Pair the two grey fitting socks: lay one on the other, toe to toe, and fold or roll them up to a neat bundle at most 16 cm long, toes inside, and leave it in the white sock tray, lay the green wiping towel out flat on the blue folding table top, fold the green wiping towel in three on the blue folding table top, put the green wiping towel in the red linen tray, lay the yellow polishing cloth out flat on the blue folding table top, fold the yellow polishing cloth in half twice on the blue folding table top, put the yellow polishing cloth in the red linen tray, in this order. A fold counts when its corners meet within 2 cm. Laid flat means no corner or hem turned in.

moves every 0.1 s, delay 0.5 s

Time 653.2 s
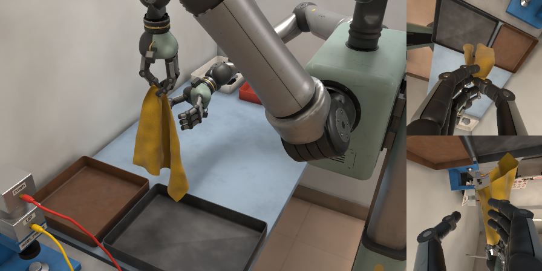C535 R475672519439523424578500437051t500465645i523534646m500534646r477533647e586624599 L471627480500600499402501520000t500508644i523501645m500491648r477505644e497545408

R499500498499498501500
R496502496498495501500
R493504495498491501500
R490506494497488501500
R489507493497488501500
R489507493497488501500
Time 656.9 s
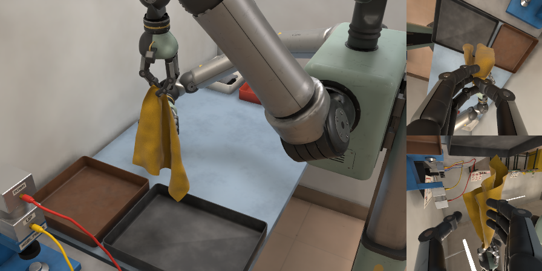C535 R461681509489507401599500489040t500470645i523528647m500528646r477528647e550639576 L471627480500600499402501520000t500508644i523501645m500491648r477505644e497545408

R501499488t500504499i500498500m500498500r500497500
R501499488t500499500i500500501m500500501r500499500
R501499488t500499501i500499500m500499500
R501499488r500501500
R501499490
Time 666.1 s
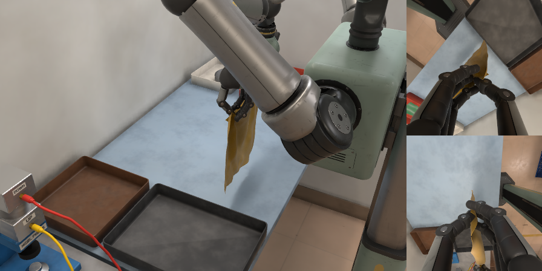C535 R542655545500600500587500451000t500493645i523495644m500509649r477500645e602562585 L519655496500600499403500478000t500508644i523501645m500491648r477505644e490554432

hold
hold
hold
hold
hold
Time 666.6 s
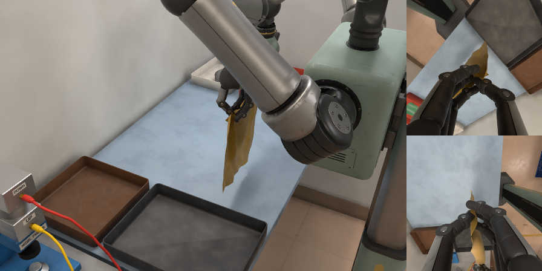C535 R542655544500600500587500452000t500493645i523495644m500509649r477500645e601562585 L519655496500600499403500478000t500508644i523501645m500491648r477505644e490554432

hold
hold
hold
hold
hold
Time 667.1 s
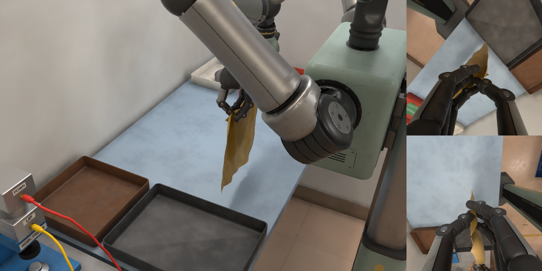C535 R542655544500600500587500452000t500493645i523495644m500509649r477500645e601562585 L519655496500600499403500478000t500508644i523501645m500491648r477505644e490554432

hold
hold
hold
hold
hold
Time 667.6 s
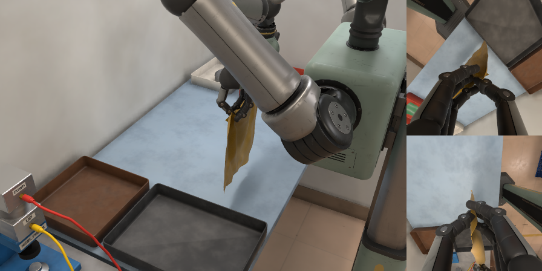C535 R542655544500600500587500452000t500493645i523495644m500509649r477500645e601562585 L519655496500600499403500478000t500508644i523501645m500491648r477505644e490554432

R502501500 L501502499
R503502501499500499500 L502505500
R505503503498500497500 L503509501
R506503505498499496500 L504511502
R506504505498500496500 L504512502
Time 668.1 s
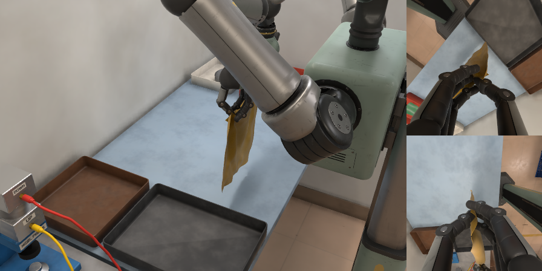C535 R542655544500600500587500452000t500493645i523495644m500509649r477500645e601562585 L519655496500600499403500478000t500508644i523501645m500491648r477505644e490554432

R506504504498500496500 L504512502
R506504503499500496500 L504512501501500499500e499506507
R507503503499500497500 L504512501
R507503504498500496500 L504512501
R507503505498500496500 L504511502
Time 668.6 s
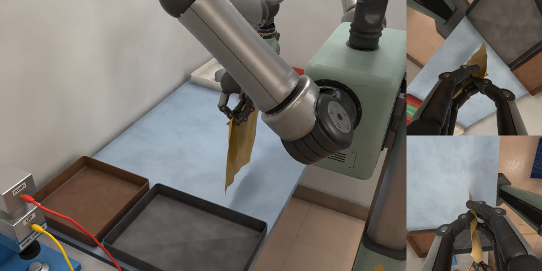C535 R544657547505600497587494452000t500494645i523495644m500509649r477500645e602565587 L520660497500600499403500478000t500508644i523501645m500491648r477505644e489557436

R505503504499500497500 L504509502
R503502502499500498500 L503506501
R502500500 L502503499
hold
R501499498
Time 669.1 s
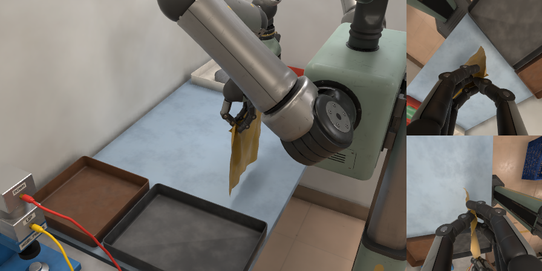C535 R548659550512599493587486452000t500494645i523495644m500509649r477500645e603567588 L522667499501600500403501478000t500507644i523501645m500491648r477505644e488560441

hold
hold
hold
hold
R501502500 L500504499
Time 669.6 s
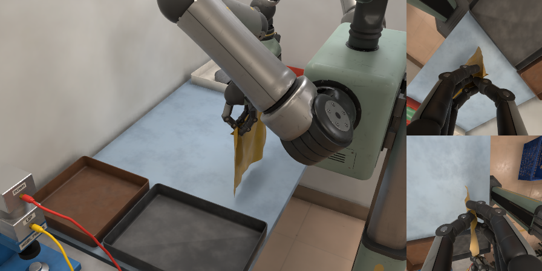C535 R549660550514599492587484453000t500494645i523495644m500509649r477500645e603568589 L523669499501600500403501478000t500507644i523501645m500491648r477505644e488561443

R501506502500500499500 L500509501
R500510504499500498500e493502501 L500513503
R498513506499500498500 L498516505
R495514506499500498500 L495516505499499501500
R492512506 L492514505
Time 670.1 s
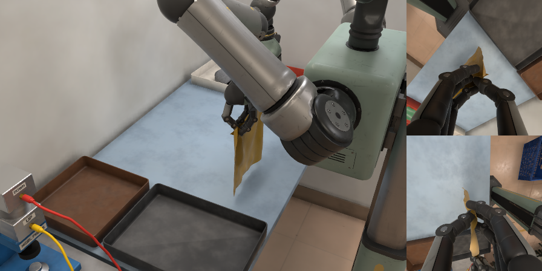C535 R549660551514599492587484453000t500494645i523495644m500509649r477500645e603568589 L523670499501600500403501478000t500507644i523501645m500491648r477505644e488561443

R489509507 L489510506
R487507507 L486508506
R485506507 L485507506m500509496r500501500
R484505508 L485507507e499505502
R485506507 L485507508
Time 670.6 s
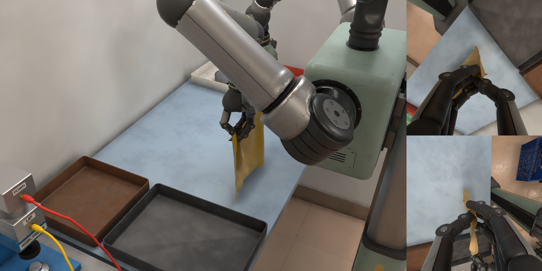C535 R547667554518598491586480453000t500494645i523495644m500509649r477500645e598570590 L521678503500600499403500477000t500505643i523501645m500491648r477505644e487566449

R486508506e484500497 L485508507r500497500
R486510505 L486510506
R486510505501500501500 L486511506
R487511506501500502500 L487512507
R488512505e489512502 L487512507
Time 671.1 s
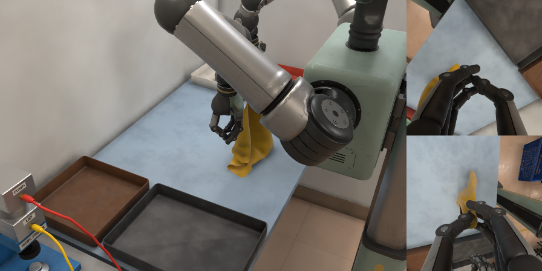C535 R539671559518598491586480453000t500494645i523495644m500509649r477500645e591572590 L512682507500600499403500477000t500503642i523501644m500493648r477505644e486570451

R489513505501500501500e489516504 L488513505
R489512505501500501500 L489513504
R489512505501500502500 L489513504
R489513505 L490513505
R490513505501500501500 L489513505
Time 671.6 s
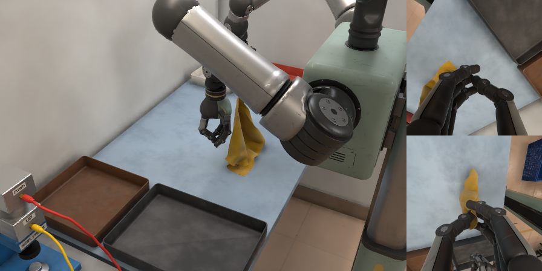C535 R531678563516598491586481453000t500494645i523495644m500509649r477500645e584575589 L505689512500600499403500477000t500503642i523501644m500493648r477502644e484575454

R489514505e488514502 L489514505
R489514505501500502500e489519504 L490513505
R489514504 L490513505
R489514504 L489513505
R489513503501500501500 L488514503
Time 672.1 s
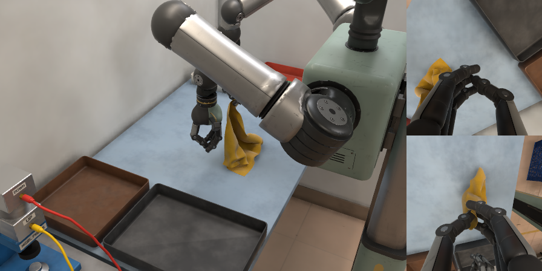C535 R525685567515599493587484453000t500494645i523495644m500509649r477500645e579580590 L498697515500600499403500477000t500503642i523501644m500493648r477502644e483581457

R488512504501500502500 L487514503
R489512504e490514500 L488513504
R489513505501500502500e491519501 L489513506
R489513506 L489513506e496520504
R490513506501500502500 L489513505
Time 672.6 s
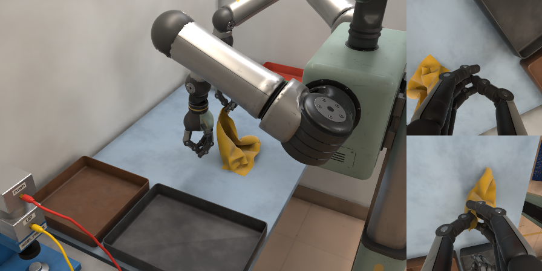C535 R518694570513599494587486453000t500494645i523495644m500509649r477500645e573587591 L491705519500600499403500477000t500503642i523501644m500493648r477502644e482587460

R489513505502500502500 L489513505501500500500e496520503
R489514504502500502500 L489513504e497522502
R489513505501500502500e492517499 L488512504
R489512505501500502500e493520501 L488512505
R489512505501500502500 L489512506e501519506
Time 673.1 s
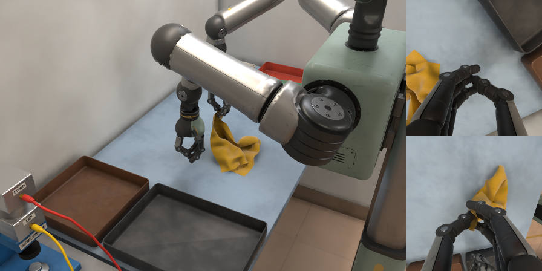C535 R512701574510599495587489452000t500494645i523495644m500509649r477500645e569594591 L485712522500600499403500477000t500503642i523501644m500493648r477502644e481595463

R491511504501500502500 L492510504
R493506502 L494507501e499515501
R496501500 L497502500
hold
hold
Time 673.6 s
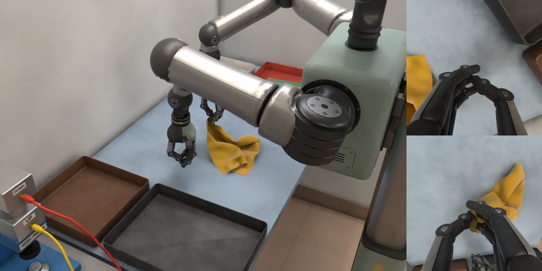C535 R505709577507600497588492452000t500494645i523495644m500509649r477500645e565601590 L479720526500600499403500477000t500503642i523501644m500493648r477502644e480604465

hold
hold
R503495497 L500496497502502499500t500495498r500499500
R505489495501500501500 L500493495504504499500t500503500i500492501m500500498r500491502
R508482494 L501489492507505498500t500519503i500477503m500488499r500476503
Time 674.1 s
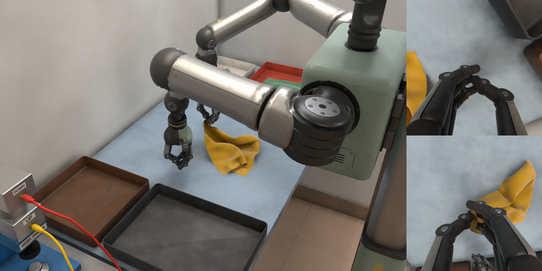C535 R503711578506600497588493452000t500494645i523495644m500509649r477500645e563603590 L477722527500600499403500477000t500503642i523501644m500493648r477502644e480608465

R510478493501500501500 L502487491510506497500t500529503i500471502m500482499r500472502
R511478492500500501500 L501487490510507497500t500528502m500477500
R511478492500500501500 L502487490510508497500t500519501i500483500m500482500r500482500
R510478492500500501500 L503486492510508497500
R510478492501500501500 L504487492510507496500
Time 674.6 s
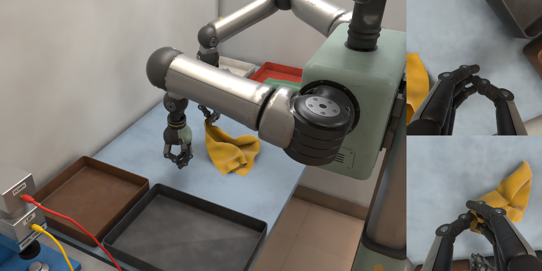C535 R505707577505600498588495452000t500494645i523495644m500509649r477500645e566600591 L477719525502600505402503482000t500507642i523494645m500491647r477494645e476605459

R510478492501500501500 L504487491510507496500
R510477492e509487501 L504487491510508497500r500499500
R509477492500500501500 L504488493510508497500i500499500
R509478492 L504489493510507497500
R510478493501500501500 L505490494510507497500
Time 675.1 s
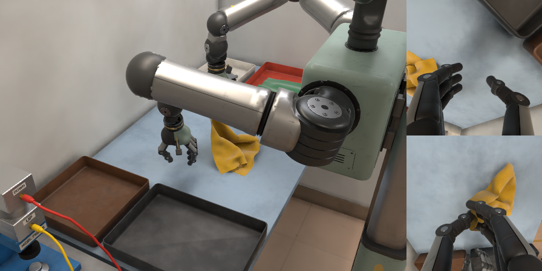C535 R511694573502600499588498452000t500494645i523495644m500509649r477500645e574595593 L479712521511596524401512498049t500534645i523468647m500467647r477467646e468602442

R510477493e509484497 L505490495511507497500
R509478492500500501500e508479495 L506491495511506497500
R508477492500500501500 L505491494512505497500
R509476493 L505492495512504498500
R510477493e508484494 L507493495512503498500
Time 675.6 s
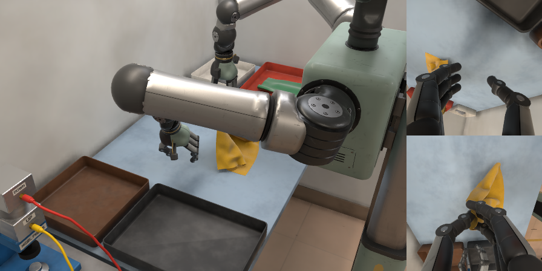C535 R516682570500600500588500452000t500494645i523495644m500509649r477500645e581588594 L481706518520590540402516515049t500534645i523467647m500467647r477467646e464601426

R510477493e508478492 L507492496513503498500
R510476493 L507493496513503498500
R510477494 L507493495512503498500
R509478495e508486493 L507493496512503498500
R507477496e508480489 L508493497513503498500
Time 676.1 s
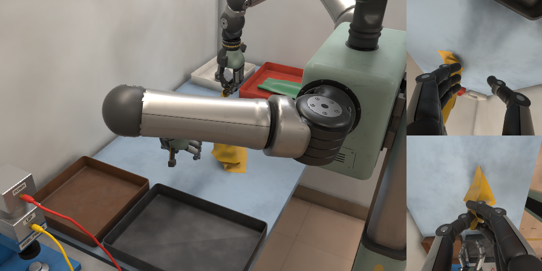C535 R520671566499600500588501452000t500494645i523495644m500509649r477500645e587579592 L483702516527579554405516525049t500534645i523467647m500467647r477467646e463606411

R506476496 L509493496513503498500
R504476496 L508493495512503498500
R503477497e504484490 L509494496512503498500
R502476498e505479486 L509494497513503498500
R502474498 L509494497513503498500
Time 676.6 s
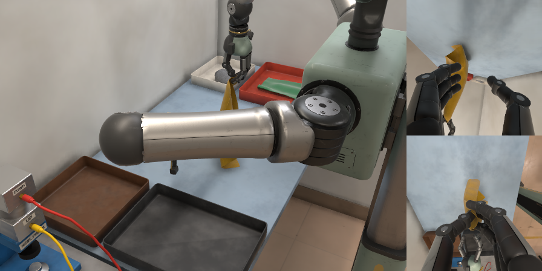C535 R525658563499600500588501452000t500494645i523495644m500509649r477500645e593570589 L488698515534562571407512535049t500534645i523467647m500467647r477467646e464613399

R503474498 L509494497513503498500e503514494
R503474498 L510495497512503498500
R502475499 L511495498512503498500
R502476499e502490489 L510495499512503498500
R502480499 L508496498510502498500
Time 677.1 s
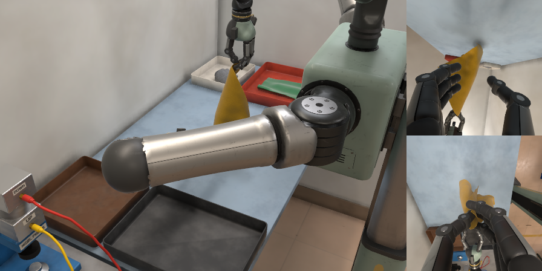C535 R526646562499600500588501452000t500494645i523495644m500509649r477500645e597561584 L492695513540545580409507542049t500534645i523467647m500467647r477467646e465620391

R501486499e501490490 L506498498507502499500
R501492499 L503498499504501499500
hold
hold
hold
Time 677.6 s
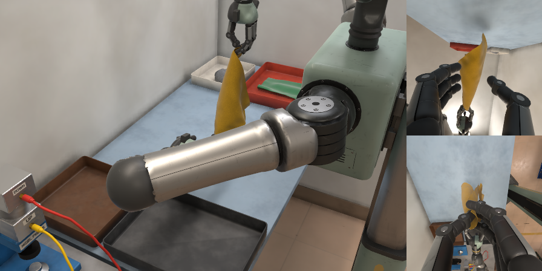C535 R526633562499600500588501452000t500494645i523495644m500509649r477500645e600556579 L497692513546525585412501547049t500534645i523467647m500467647r477467646e467628388

R501500500
hold
hold
hold
hold
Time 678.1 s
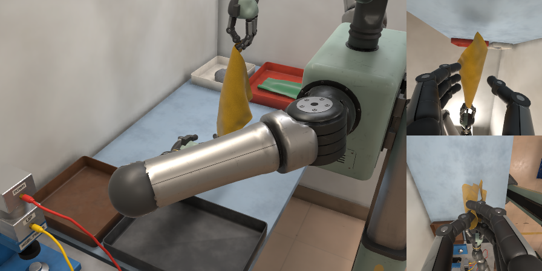C535 R526631562499600500588501452000t500494645i523495644m500509649r477500645e600554578 L497692513547522586412500548049t500534645i523467647m500467647r477467646e467629388

hold
R502499501 L502499501
hold
hold
hold
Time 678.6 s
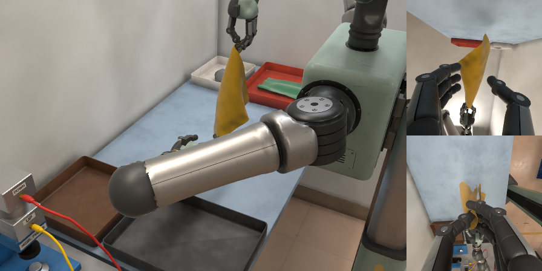C535 R526631562499600500588501452000t500494645i523495644m500509649r477500645e600554578 L497692513547522586412500548049t500534645i523467647m500467647r477467646e467629388

hold
hold
hold
hold
hold
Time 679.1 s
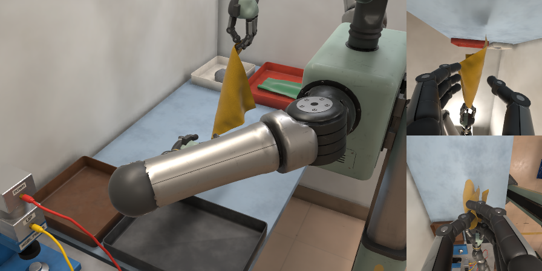C535 R527631562499600500588501452000t500494645i523495644m500509649r477500645e601554578 L497692513547522586412500548049t500534645i523467647m500467647r477467646e467629388

hold
hold
hold
hold
hold
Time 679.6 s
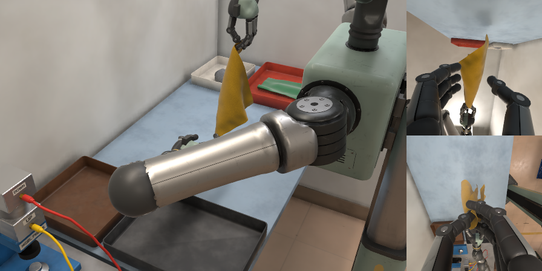C535 R527631562499600500588501452000t500494645i523495644m500509649r477500645e601554578 L497692513547522586412500548049t500534645i523467647m500467647r477467646e467629388

hold
hold
hold
hold
hold
